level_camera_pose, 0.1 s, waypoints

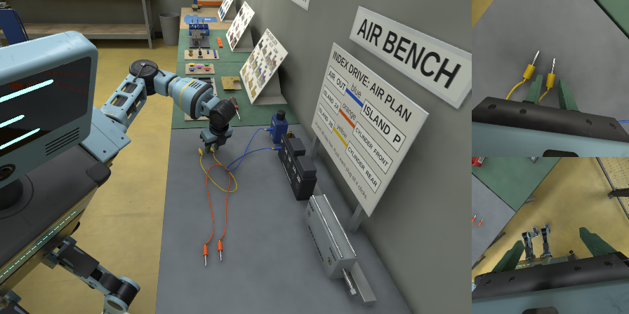R -257 295 -22, 0 100 0, -39 0 -92, 110. L -67 654 838, -21 94 29, 82 0 58, 31. Base. Camera 672, 3 64 77, 100 -4 0
R436574245500600500461500408110 L483663460479594529582500558031 B500500500

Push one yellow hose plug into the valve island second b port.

L483665459479594528581500559031
